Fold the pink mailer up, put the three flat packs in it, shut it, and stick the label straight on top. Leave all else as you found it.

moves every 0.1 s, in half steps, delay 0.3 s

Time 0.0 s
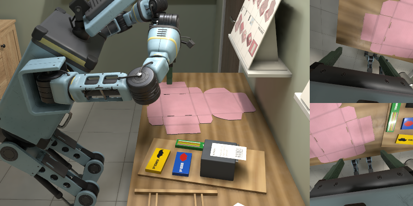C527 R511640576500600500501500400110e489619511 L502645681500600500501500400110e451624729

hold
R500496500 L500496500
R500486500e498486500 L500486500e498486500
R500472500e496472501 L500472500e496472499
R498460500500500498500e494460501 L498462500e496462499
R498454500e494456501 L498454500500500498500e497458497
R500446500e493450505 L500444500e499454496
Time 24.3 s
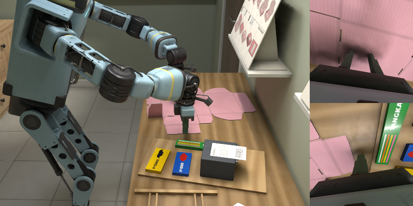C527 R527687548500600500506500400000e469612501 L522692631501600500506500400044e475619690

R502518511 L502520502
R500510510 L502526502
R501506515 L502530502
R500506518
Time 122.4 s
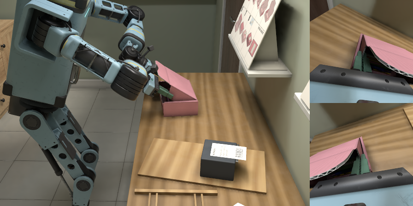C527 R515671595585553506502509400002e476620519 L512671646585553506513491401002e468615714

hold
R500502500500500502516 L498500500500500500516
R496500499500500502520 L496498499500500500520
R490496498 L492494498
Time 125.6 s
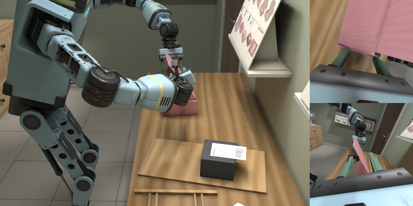C527 R521636585495502600587452505045e461611492 L519670650504593463400500491070e469588723

L498518500
L500516500
R502502500 L500518500
hold
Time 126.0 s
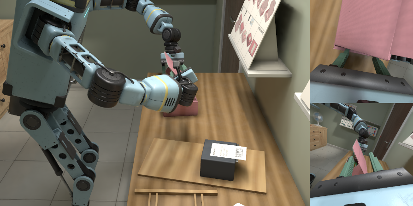C527 R521635586493500600586449506045e462611493 L518676650503592462400500493070e470591722

hold
hold
hold
hold
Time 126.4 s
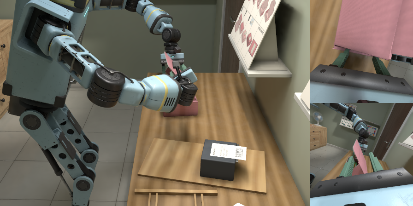C527 R520636586493500600586449506045e462612493 L518676650503592461400500493070e469592722

hold
R504500499
hold
R504500501
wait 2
R492508500500500490500
R482516500501500478500
R478518499502500472500
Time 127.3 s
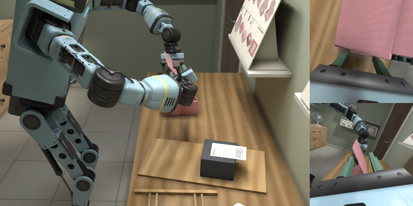C527 R521636586493500600586449506045e462612493 L518676650503592461400500493070e469592722

R479516504502500472497
R487512522501500484507
R496506540501500496494
R500502549 L500518502
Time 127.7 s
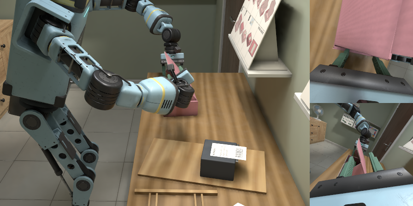C527 R516639586493501600576436506045e459614491 L519676650503592461400500492070e469592722

R500500549500500500494
R500500539
R500502527500500500494
R503502517
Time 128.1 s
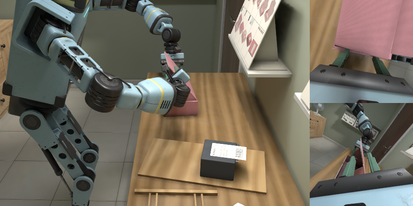C527 R515640595493500600573432505031e461617495 L519676650503592461400500492070e469592722

R502500511500500502494
hold
R502502500500500498494
R498508500501500484500
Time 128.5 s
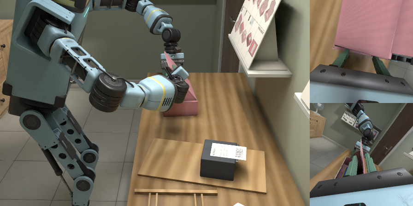C527 R514640600493500600573432505019e463618497 L519676650503592461400500492070e469592722

R492514498502500470496
R488516497501500465500
R488516497501500465497
R488518499504500464500
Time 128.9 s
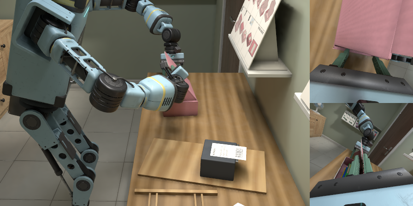C527 R514640600493500600567426505007e462619497 L519676650503592461400500492070e469592722

R492514500504500464500e490512498
R492516500502500464500e492510498
R494518501502500462497e492514500
R494518499504500462500
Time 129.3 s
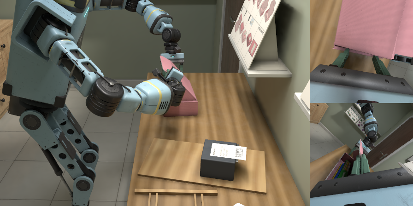C527 R510644600493500600545411503003e459622496 L519676650503592461400500492070e469592722

R494520499504500464500
R496518499502500464504
R496520499502500464500
R498520500502500464500
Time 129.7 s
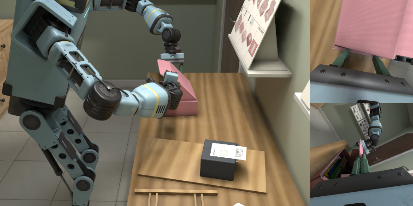C527 R508648600493500600519402501002e457626496 L519676650503592461400500492070e470592722

R500520500502500464500
R500520500502500464500
R500522500502500464500
R502522500502500464500
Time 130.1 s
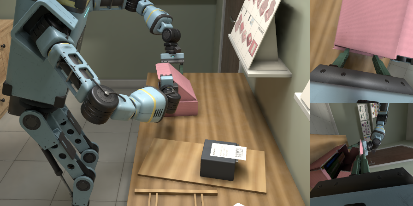C527 R507651600493500600492400500002e454630498 L519676650503592461400500492070e470592722

R504522501502500464500
R504522501502500464500
R506520501501500465500
R506520501501500465500
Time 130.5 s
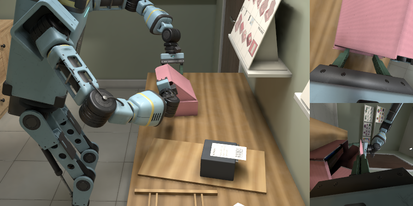C527 R506655600493500600464407497002e452634499 L519676650503592461400500492070e470592722

R508520502501500465500
R508520502501500465500
R510520502501502465500
R510520502501502465500
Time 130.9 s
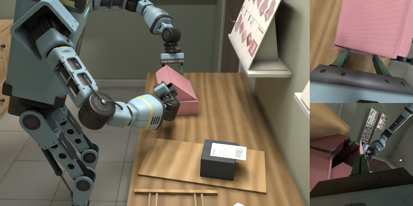C527 R506659600493500600440420495002e451637502 L519676650503592461400500492070e470592722

R512518503502502464500
R512518503502502464500e501508513
R512518503501502465500
R514516503501502465500
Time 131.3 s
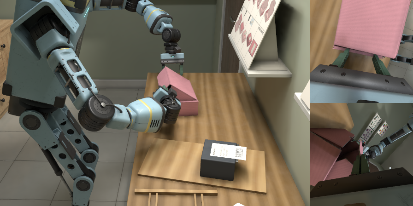C527 R507662600493500600420440494002e450641505 L519676650503592461400500492070e470592722

R514518503501502467500
R509522504500502471500
R502526502501502476500
R500526502499502484500
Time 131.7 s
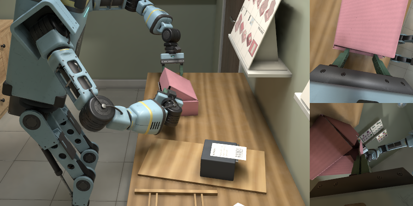C527 R509666600493500600407464493002e450642508 L519676650503592461400500492070e469592722

R500520502500502490500
R500516502 L498518502
R498514502499502504500
R495508503497502512500
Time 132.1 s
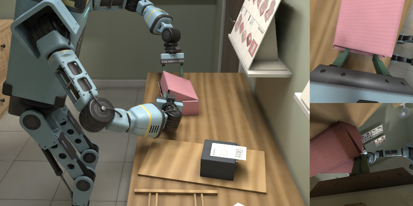C527 R508670600493500600403479493002e449645510 L519676650504592461400500492070e469592722

R493508503499500516514
R494508501499500512507
R497508497
R499508494
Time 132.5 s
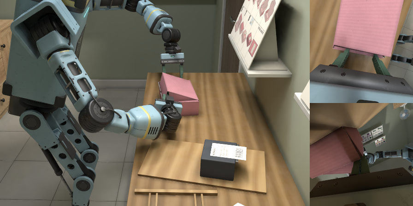C527 R508672599493500600403476493002e449645510 L519676650504592461400500492070e469592722

R499508487
R501508476
R502510464
R503510449
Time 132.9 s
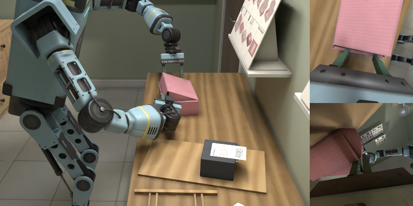C527 R507671599493499600404473493008e448645509 L519676650504592461400500492070e469592722

R505506446
R505506458
R502504480
R503500497
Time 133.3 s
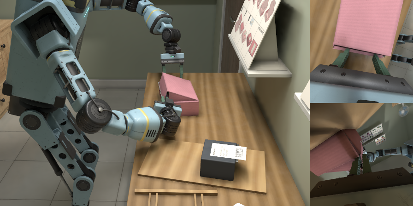C527 R507672592493499600404473493008e447644506 L519676650503592461400500492070e470592722

hold
hold
hold
hold
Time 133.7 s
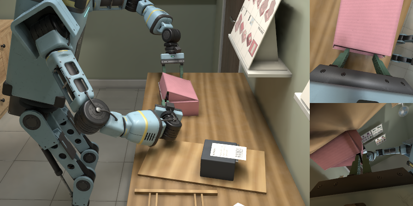C527 R508672587493500600404472493009e446643504 L519676650503592461400500492070e470592722

hold
R500502502
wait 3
L498492510506500501494
L499464516510500502500
L497434503514500501494e505444495
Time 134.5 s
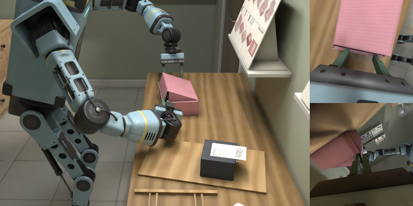C527 R507672588493500600404472493009e446643504 L519676650503592461400500492070e470592722

L490426488522500501500
L487434465530500502494
L487450444534500503500
L492470423532500503494e543458395
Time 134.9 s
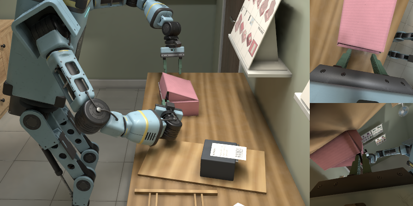C527 R508672588493500600404472493009e446643504 L518664650503596471400500492059e471582721

L497490411526500503500e539478384
L499510420518500502494e530500398
L498526440512500501500e518512424
L493544468506500501494e512524455
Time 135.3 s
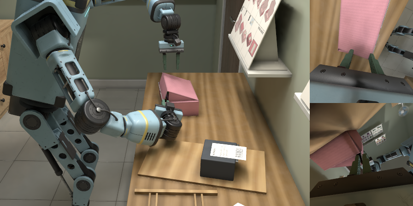C527 R508673588493500600404472493009e446643504 L516656635500600494400500492047e479573700

L490548488
L488552497500500500494
L490548498
L492544498500500500497
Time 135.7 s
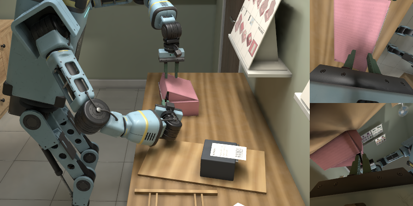C527 R507673588493500600404472493009e446643504 L515664626500600500400500492035e482577688

L496538501
L498532502
L498528502
L498518502e501504496
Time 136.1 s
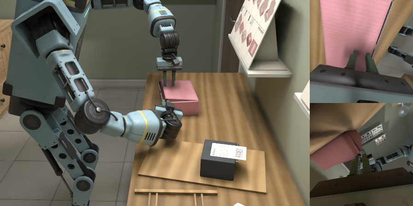C527 R507673588493500600404472493009e446643504 L513673626499600500400499492026e483583687

hold
L498506502500500500500
hold
hold
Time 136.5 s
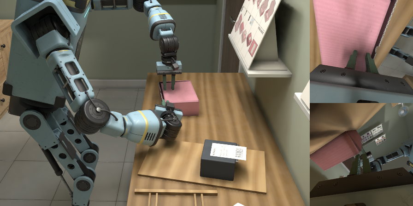C527 R507673588493500600404472493009e446643504 L513676626500600500400500492026e483584687

R502486480500500500505 L497486503
R505472456500500502507 L496464509500500502497
R508464436500504508500 L494452527500504502500
R510462424501508516503 L488456548500508502494
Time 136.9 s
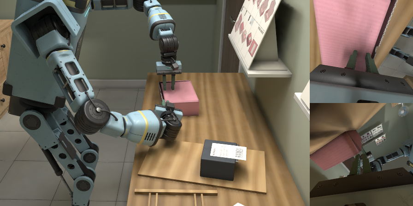C527 R508672586493500600404472493009e446643503 L512675626500600500400500492026e483583687

R515466419504512529500e483464457 L484464566500510500500e482464564
R522474419505518542504 L484472576500512500495e477466569
R525480420506520548500 L483478580500512500500e472476572
R523480419506522548503 L480482584502512502496e468482575
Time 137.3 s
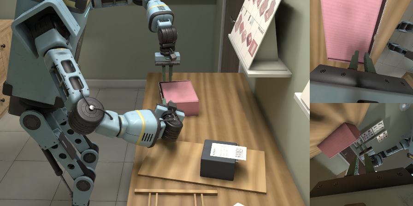C527 R510663570499499600409459499019e443636494 L510666636500600500400500497017e480576698

R525476420506522548500 L480482584500514500500e465484570
R525482420506520548504 L478486581500514500500e461488569
R526480418506520546500 L482486576500512500500e460490563
R526482416506522548503 L486488566502510502497
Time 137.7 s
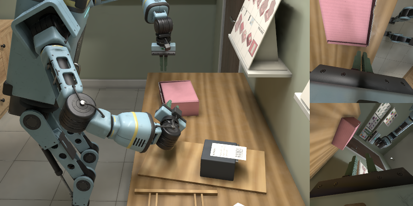C527 R516659552516497599431428510026e438628486 L506661654500600500400500507006e473571715

R526484418506522548500 L487492550502508502500
R524482417506522548503 L493492533
R524484417506522548500 L496498520500502500500
R523484419504520546500 L498500508
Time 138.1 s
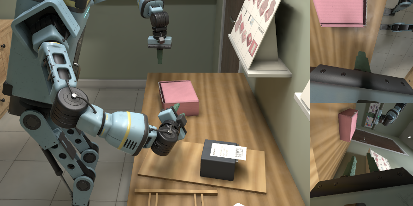C527 R522654534532502595463408514033e434620480 L502658669500600500401500515000e465569727

R519486432504516540500 L500500502
R515490450504514529500
R508496473503508517500
R504498491501502506505
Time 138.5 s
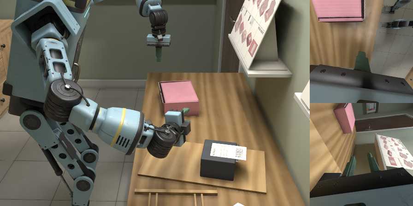C527 R526651517544512589499401514036e433612476 L502658671500600500401500516000e463569729

hold
hold
hold
hold
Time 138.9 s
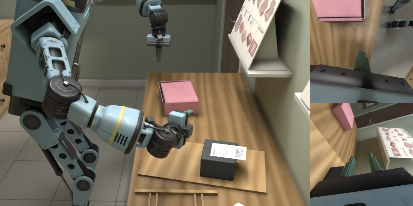C527 R528650513546514588507401513041e433611475 L502658671500600500401500516000e463569729

hold
hold
R500500500500500500503
R498500500
R498500500500500500495
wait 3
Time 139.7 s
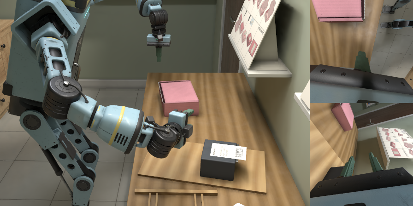C527 R527650513546514588507401513042e433611475 L502658671500600500401500516000e463569729

hold
B500499500
B500496502
B501492504
B501488506
B501484508
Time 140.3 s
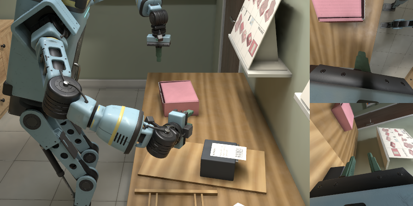C527 R528650513546514588507401513038e433611475 L502658671500600500401500516000e463569728

B501480509
B502477511
B502474513
B502471514
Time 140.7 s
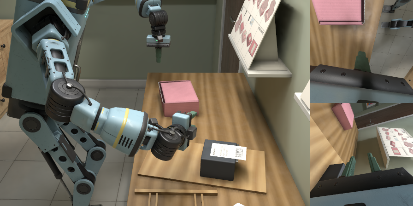C527 R531650509544514589507401513038e437611469 L501658667500600500401500513000e461569723

B503468515
B503466516
B503465517
B503464517
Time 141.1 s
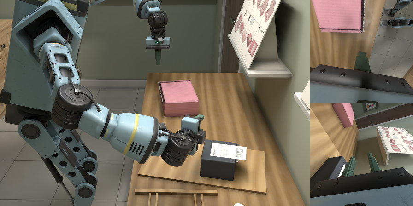C527 R537650502540514591506401513038e445611458 L501658659500600500400500509000e458569713

B503463517
B503462518
B503463518
B503464518
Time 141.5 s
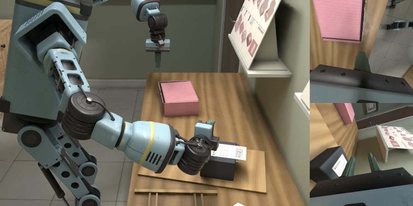C527 R545650494535514593505401513038e456611445 L501658648500600500400500504000e455569701

B503465517
B503466516
B502468515
B502470514
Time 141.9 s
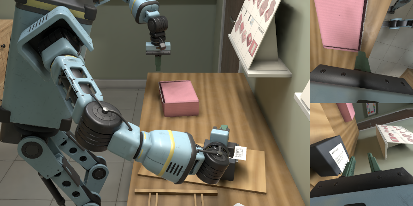C527 R554650486530514594505401514038e467611433 L501658638500600500400500498000e453569688

B502473513
B502477511
B502480510
B501483508
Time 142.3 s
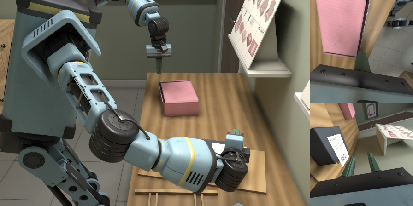C527 R561650480525514596504401514038e477611423 L502658629500600500400500494000e451569677

B501487506
B501492504
B500496502
hold
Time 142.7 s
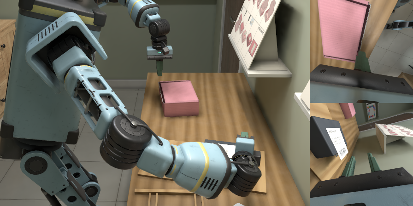C527 R566650477523514596504401514038e483611417 L502658624500600500400500492000e451569671

hold
hold
hold
R502524502
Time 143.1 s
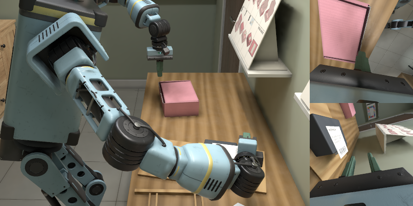C527 R566650477523514596504401514038e484611417 L502658624500600500400500491000e450569670

R501550506
R500564510502500500500
R500566510
R503560517
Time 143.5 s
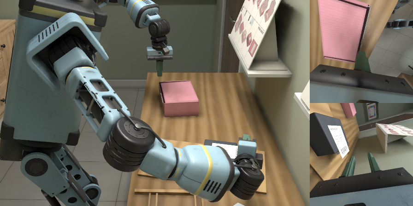C527 R566655477523514596504401514038e485614419 L502658624500600500400500491000e450569670

R505548526
R506528530500502498500
R507514532500502500503
R508506530500500500500
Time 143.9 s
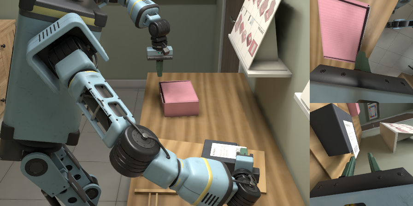C527 R567668481523513596504401513038e487623425 L502658624500600500400500491000e450569670

R506504528500500500495
R505502515
hold
hold
